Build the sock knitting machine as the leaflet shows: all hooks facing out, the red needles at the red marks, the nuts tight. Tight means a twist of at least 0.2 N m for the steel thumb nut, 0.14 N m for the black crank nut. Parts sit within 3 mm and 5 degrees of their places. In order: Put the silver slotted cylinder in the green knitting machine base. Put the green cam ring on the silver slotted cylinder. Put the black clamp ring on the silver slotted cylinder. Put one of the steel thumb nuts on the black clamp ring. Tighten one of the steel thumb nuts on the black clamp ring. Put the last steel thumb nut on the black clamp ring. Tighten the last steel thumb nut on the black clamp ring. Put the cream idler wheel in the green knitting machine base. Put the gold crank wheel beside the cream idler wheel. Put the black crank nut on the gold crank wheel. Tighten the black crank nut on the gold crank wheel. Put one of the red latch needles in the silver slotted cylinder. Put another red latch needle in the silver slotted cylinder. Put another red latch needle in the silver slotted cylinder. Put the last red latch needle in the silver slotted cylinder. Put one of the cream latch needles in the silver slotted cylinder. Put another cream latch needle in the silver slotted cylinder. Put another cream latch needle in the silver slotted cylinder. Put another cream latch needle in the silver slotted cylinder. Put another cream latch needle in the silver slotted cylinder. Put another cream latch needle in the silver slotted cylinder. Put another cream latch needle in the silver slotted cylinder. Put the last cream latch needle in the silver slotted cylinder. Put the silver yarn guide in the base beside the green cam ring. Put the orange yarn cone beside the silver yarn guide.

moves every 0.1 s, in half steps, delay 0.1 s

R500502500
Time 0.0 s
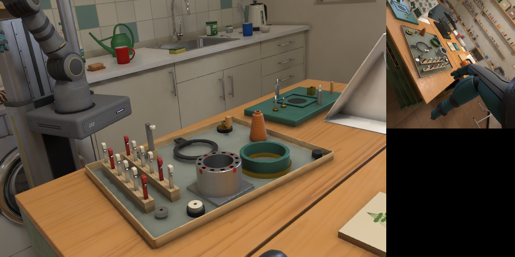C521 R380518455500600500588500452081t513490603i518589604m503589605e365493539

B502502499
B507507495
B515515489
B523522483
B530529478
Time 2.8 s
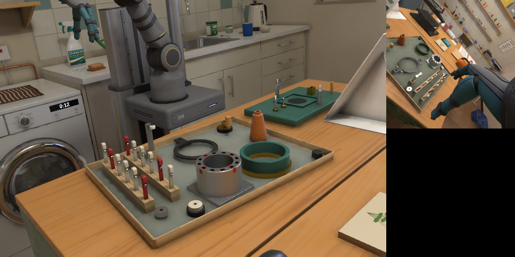C521 R432518466500600500567500426081t513490603i518589604m503589605e445493551

Rt498484490i500516490m500514491
Rt500484488i500517488m500515490
Ri500513490m500511492
Ri500509492m500508494
Rt500498497i500506493
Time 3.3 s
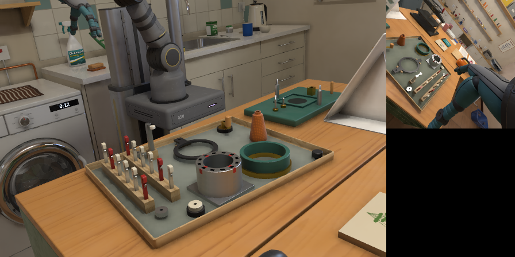C521 R432518466500600500567500426081t512471591i518606595m503606595e445493551

Ri500505494m500502498
Rt500499499
R510498497i500500499
R524492493500502500500
R551488485500506500500
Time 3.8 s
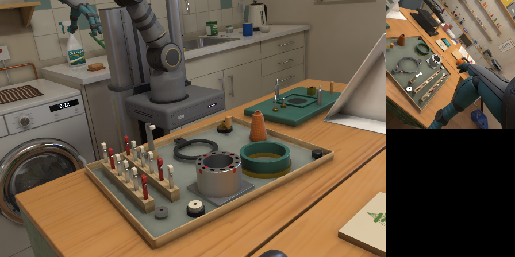C521 R432518466500600500567500426081t513469589i518612589m503610591e445493551

R581486479500512500500t500501501i500498501m500499501
R607488472500516500500
R624490465500520500500i500498501
R632494457500522500500t500501501i500499501m500499500
R635494450500524500500t500500501i500501500m500499501
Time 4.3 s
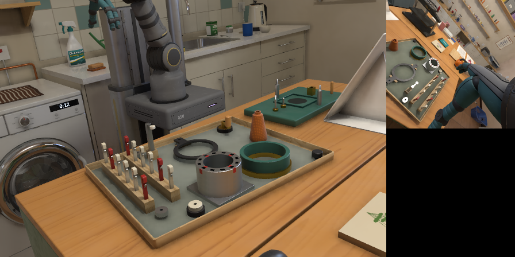C521 R446515462500600500561500421081t513470590i517609590m503610592e451491552

R635496442498526500500t500502501i500500501
R633498434498528500500t500507505i500496503m500497502
R626508427498528500500t500502501i500497502m500498501
R620520419498528500500t500504503i500495503m500497501
R609540416498528500500t500497498i500499501m500500501
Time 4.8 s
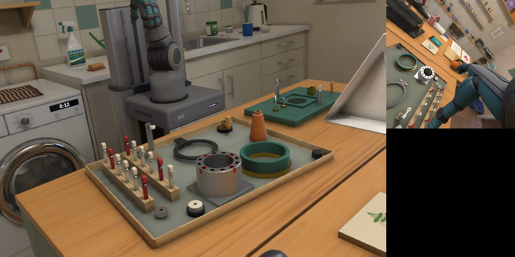C521 R472515450500600500546500411081t513474593i517606593m503607594e458492546

R601558414498530500500t500499500i500499501
R591578415498530500500t500506504i500495503m500497502
R581594415498530500500t500501501i500499500m500498501
R570608422498530500500t500505503i500496503m500496502
R560618429498530500500t500498499i500502499m500500501
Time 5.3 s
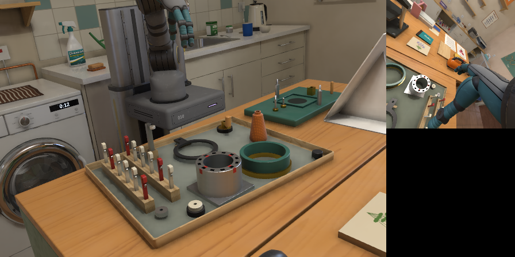C521 R491525434500600500528500404081t513476595i517602596m503605595e466501531

R551628437498530500500m500501500
R541634444498528500500
R533640452498526500500
R528644460498524500500
R522642471500522500500
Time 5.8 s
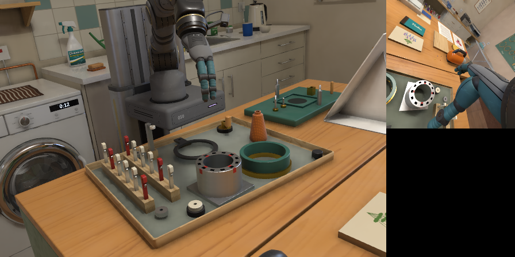C521 R501549421500600500509500400081t513475594i517604595m503605596e475512522

R515638481500520500500
R509618489500516500500
R506592496
R502560498498506500500
R500534500
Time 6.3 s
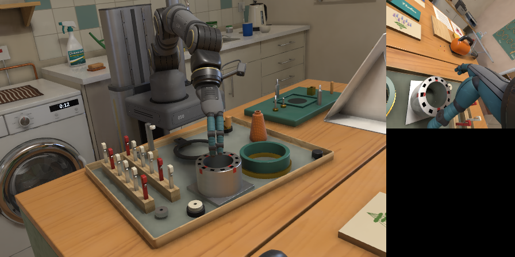C521 R504573417500600500496500400081t513474594i517604595m503605596e479519518

hold
R500506500
hold
hold
hold
R498518502
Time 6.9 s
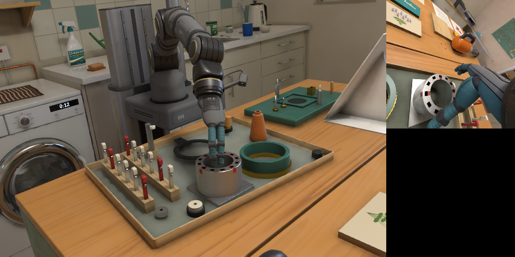C521 R504577417500600499495499400081t513474594i517604595m503605596e480520518

R494534502502500500500e492506494
R494546502
R496546502
R500534502
R500522502
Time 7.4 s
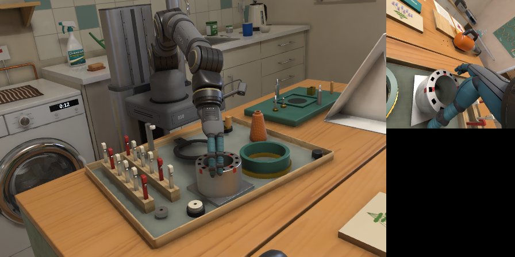C521 R504584418500600500495500400081t513474594i517604595m503605596e479521517

R500510500
Rt500503502i500498502m500497502
Rt500505504i500495504m500494504
hold
Rt500503502i500494504m500495503
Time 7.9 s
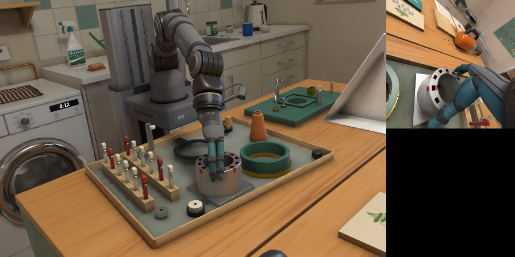C521 R504585418500600500495500400081t513477597i517601597m503601598e479521517

Ri500494504m500495503
Rt500501500i500494503m500495503
Rt500502501i500493504m500495503
Rt500504502i500498501m500495503
Rt500504502m500495503
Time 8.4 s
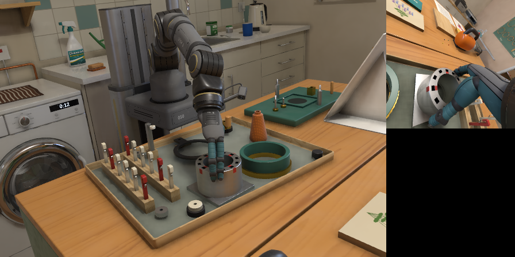C521 R504585418500600500495500400081t513481599i517595601m503594603e479521517

Rm500495502
Rt500504502m500495501
Rt500499499m500495500
Rt500507502i500489504m500498500
Rt500516504i500483505m500495501
Ri500486505
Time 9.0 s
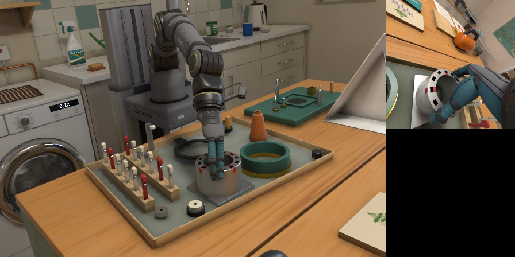C521 R504585417500600499495499400081t512484600i517593602m503589605e479521517

Rt500516504i500486504m500495501
R500506502t501516504i500485505
R500498502t501517504m500494501
R500486502t501519504i499484505
R500478502
R502470500t500520504i499482505m500492501
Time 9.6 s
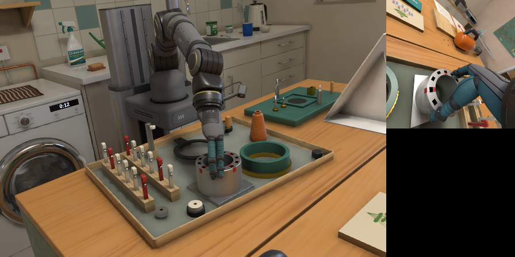C521 R504584418500600500495500400081t513486601i518592603m503589605e479521517

hold
R500482500t499521503i499483504m501491500
hold
Rt500523503i499485502m500489500
Rt501517502i500491500m500492500
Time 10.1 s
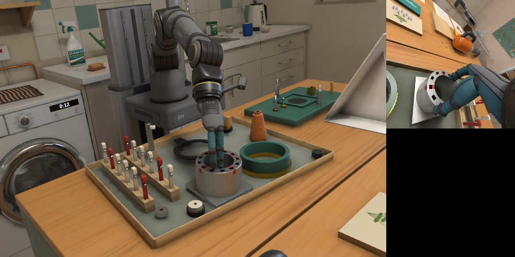C521 R504579418500600499495499400065t512501604i517575608m504582605e479520518

R500506500t501518501i500485497m500487499
Rt500495499i501512497m500498500
Rt499494499i501511498m500496500
Rt499495499i501506499m500495500
Rt500501499i500497499m500495500
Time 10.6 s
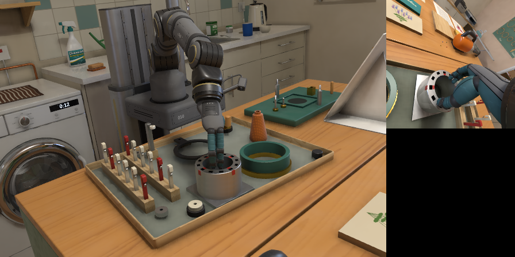C521 R504580418500600500495500400053t513509605i518576606m504573605e479520517

Rt500504500i500495500m500495500
Rt500505500i500494500m500495500
Ri500494500m500495500
Rt500504500i500495500m500495500
Rt500504500i500495500m500495500
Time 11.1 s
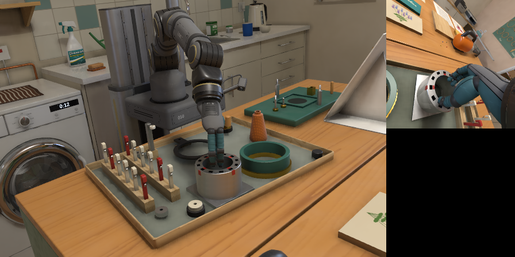C521 R504580418500600500495500400039t513514605i518567605m504564605e479520517

Rt500504500i500495500m500495500
Rt500504500i500495500m500495500
Rt500505500i500495500m500495500
Rt500505500i500496500m500495500
Rt500505500i500496500m500495500
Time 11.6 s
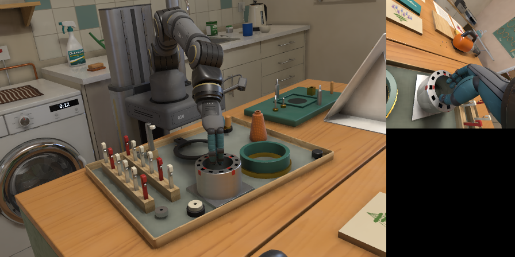C521 R504580418500600500495500400026t513520605i518560605m504557605e479520517

Rt500505500i500496500m500495500
Rt500505500i500496500m500495500
Rt500505500i500495500m500495500
Rt500506500i500495500m500495500
Rt500506500i500495500m500495500
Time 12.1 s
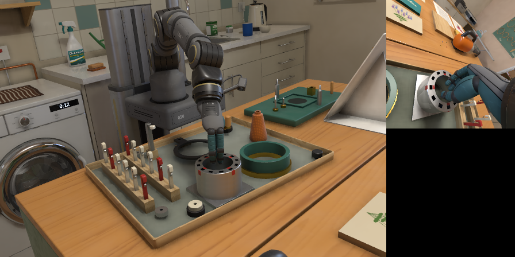C521 R504580418500600500495500400012t513527605i518553605m504549605e479520517

Rt500506500i500495500m500495500
Rt500506500i500495500m500495500
R500498496t500506500i500495500
R499488490i500495500
R499484488t500494500i500503500m500507500
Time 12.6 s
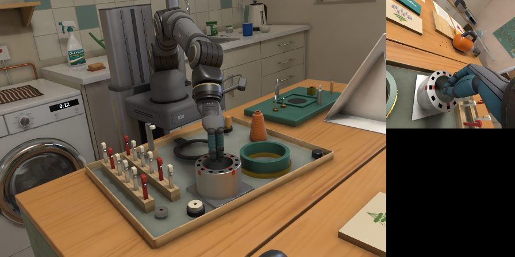C521 R504580418500600500495500400000t513535605i518546606m504542606e479520517

R499486490t500488499i500510500m500512500
R500494494498500500500t500483499i500516500m500516500
Rt500481500i500518500m500515500
Rt500481500i500518500m500516500
Rt500481500i500518500m500519500
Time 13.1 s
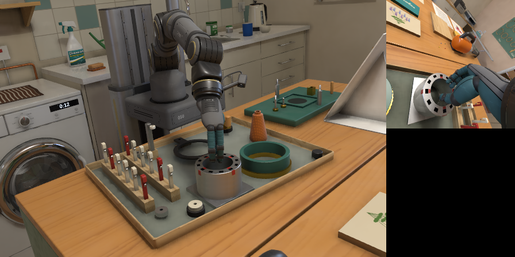C521 R504578416500600499495499400032t513517605i518563606m504560605e479522517

Rt500481499i500518499m500519500
Rt500483499i500514500m500521500
Rt500483497i500517496m500520497
Rt500483494i500517493m500519494
Rt502482491i500517490m500516491
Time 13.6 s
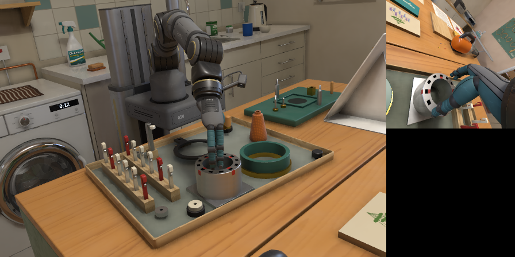C521 R504578416500600499495499400081t513490603i518589604m503591604e479522517

Rt501487492i500512492m500511492
Rt499493494m500506495
hold
hold
hold
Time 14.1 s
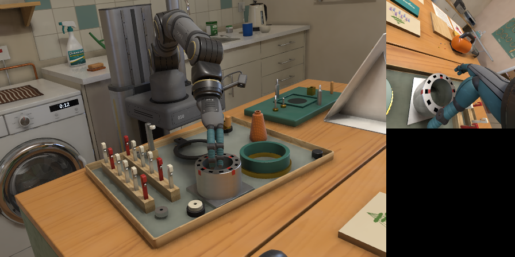C521 R504578416500600499495499400081t513474594i518604595m503604596e479522517

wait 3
R500504500
hold
hold
R500520500
R498536500
R498546500502500500500
R500546500
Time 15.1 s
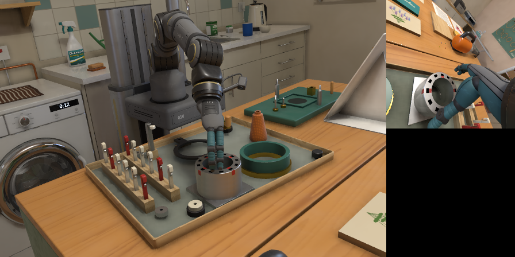C521 R504580416500600499495499400081t513475594i518604595m503604596e479522516

R500534500
hold
hold
hold
Rt500500501i500497502m500498502
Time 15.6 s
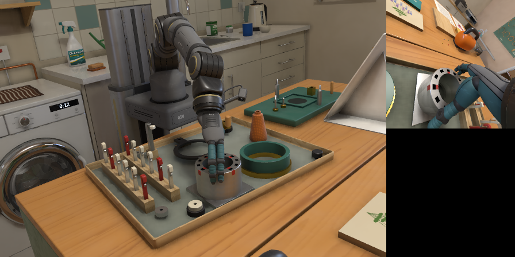C521 R504586416500600500495500400081t513475594i518604595m503604596e479524515

Rt500503502i500495503m500496503
Rt500503502i500495503m500495503
Rt500503502i500496503m500495503
Rt500502502i500497503m500496503
Rt500502502i500497503m500496503
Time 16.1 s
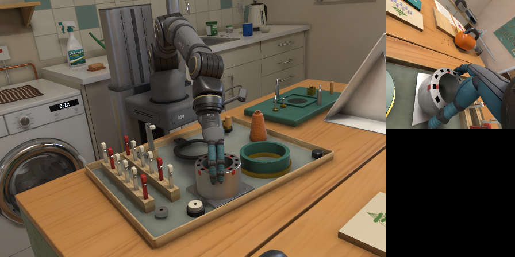C521 R504586416500600500495500400081t513478596i518599598m503599599e479524515

Rt500503502i500494503m500496503
Rt500504502i500492504m500495503
Rt500504502i500497501m500495503
Rt500504502m500495503
Rm500495502
Rt500503502m500494501
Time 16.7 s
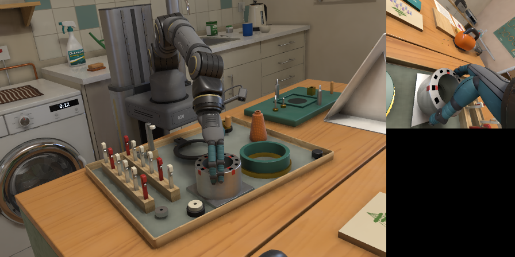C521 R503586416500600500495500400081t512483600i518595601m503592604e479524515

Rt500501501i499500500m500499500
Rt500508502i500494502m500495501
Rt501519504i499487504m500492501
Rt501527504i500482504m500488501
Rt501523503m500487501
Rt500524503i500483504m500485501
Rt500523503
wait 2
R500492500
R500482500
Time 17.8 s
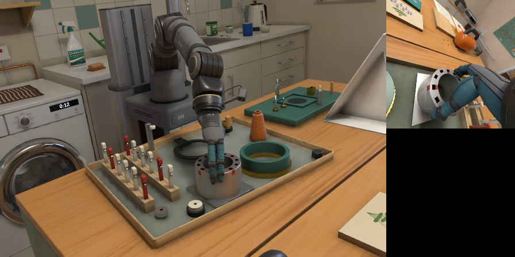C521 R503586416500600500495500400081t512489602i518592602m503590605e479524516

R500474500
R500468500
hold
R500482500
Rt498522503i499482505m501484502
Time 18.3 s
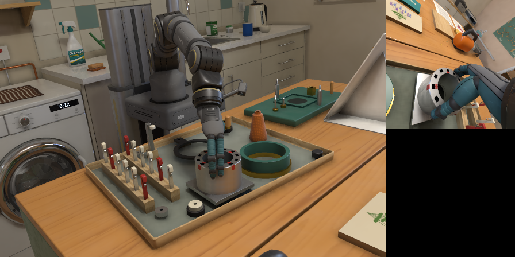C521 R504582416500600500495500400081t513489602i518593601m503591605e479523516

hold
hold
hold
R504464508
R511432519
